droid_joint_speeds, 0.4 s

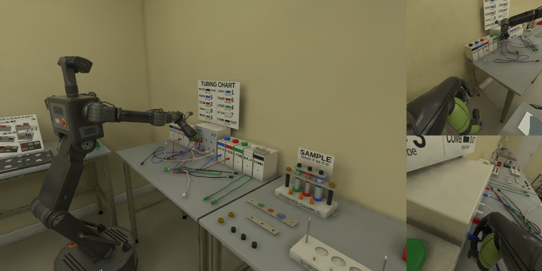R joints 78 34 -88 57 47 -89 141, 644 -389 942, 39 -3 -92, -26 -96 -8, 2, tips 17 35 106, 18 57 108, 6 45 62, -10 43 55, -22 42 50. L joints 67 82 -63 90 125 -72 -24, 423 377 1069, -25 -36 -90, -82 57 0, 17, tips 17 -25 106, 17 -70 108, 6 -43 74, -10 -41 66, -21 -39 60. Torso joints 472. Base. Camera -568 -1357 1445, 77 57 -28, 59 -81 -1

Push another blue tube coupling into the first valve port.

[0.01, -0.06, 0.01, -0.13, 0.00, 0.04, -0.06, 1.00, 0.000, 0.000, 0.000, 0.000, -0.002, 0.000, 0.000, 0.000, 0.000, 0.000, 0.000, 0.000, 0.000, 0.000, 0.000, 0.00, 0.00, 0.00, 0.00, 0.00, 0.00, 0.00, 0.82, 0.000, 0.000, 0.000, 0.000, 0.000, 0.000, 0.000, 0.000, 0.000, 0.000, 0.000, 0.000, 0.000, 0.000, 0.000, 0.000, 0.000, 0.000, 0.000]
